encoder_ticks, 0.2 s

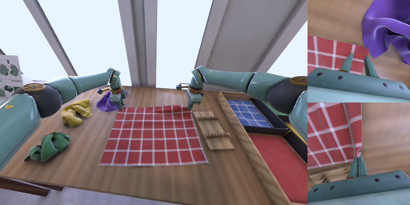R joints 105 24 -111 60 -103 88 -82, 641 -216 57, 0 0 -100, 100 0 0, 2. L joints 100 17 -108 45 -104 90 -90, 666 206 38, 0 0 -100, 100 -1 0, 34. Torso joints 238. Base. Head 0 42. Camera 194 0 498, 74 0 -67, 0 -100 0
3246,2326,780,2736,873,3047,1115,2,3188,2243,816,2562,861,3068,1020,34,238,0,0,2048,2048,2525

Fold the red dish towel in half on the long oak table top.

3246,2326,780,2735,873,3048,1114,4,3174,2227,817,2529,863,3059,1009,34,238,0,0,2048,2049,2526
